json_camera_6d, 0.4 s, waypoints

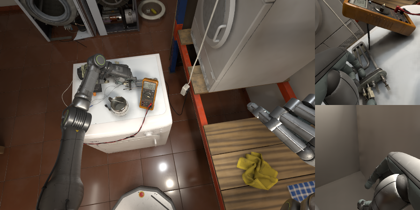R 194 12 323, -54 -57 62, -67 -15 -72, 14, tips 18 33 148, 18 79 149, 7 52 88, -12 48 78, -25 47 71. L -196 -138 1077, 3 38 93, -99 11 -1, 34, tips 18 -21 134, 18 -92 135, 8 -52 87, -12 -48 77, -25 -47 70. Camera 965, 1 -38 -93
{"right": {"position": [0.194, 0.012, 0.323], "rotation": [-0.504, 0.809, 0.302, -0.675, -0.150, -0.723], "gripper": 0.014, "thumb": [0.018, 0.033, 0.148], "index": [0.018, 0.079, 0.149], "middle": [0.007, 0.052, 0.088], "ring": [-0.012, 0.048, 0.078], "little": [-0.025, 0.047, 0.071]}, "left": {"position": [-0.196, -0.138, 1.077], "rotation": [0.103, 0.920, -0.378, -0.994, 0.107, -0.011], "gripper": 0.034, "thumb": [0.018, -0.021, 0.134], "index": [0.018, -0.092, 0.135], "middle": [0.008, -0.052, 0.087], "ring": [-0.012, -0.048, 0.077], "little": [-0.025, -0.047, 0.070]}}

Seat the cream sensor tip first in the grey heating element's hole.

{"right": {"position": [0.194, 0.011, 0.324], "rotation": [-0.505, 0.808, 0.303, -0.674, -0.150, -0.724], "gripper": 0.014, "thumb": [0.018, 0.034, 0.148], "index": [0.018, 0.078, 0.149], "middle": [0.008, 0.052, 0.088], "ring": [-0.012, 0.048, 0.078], "little": [-0.026, 0.046, 0.070]}, "left": {"position": [-0.197, -0.137, 1.080], "rotation": [0.104, 0.920, -0.379, -0.994, 0.107, -0.013], "gripper": 0.019, "thumb": [0.019, -0.026, 0.132], "index": [0.019, -0.086, 0.133], "middle": [0.008, -0.052, 0.081], "ring": [-0.012, -0.049, 0.072], "little": [-0.024, -0.048, 0.066]}}
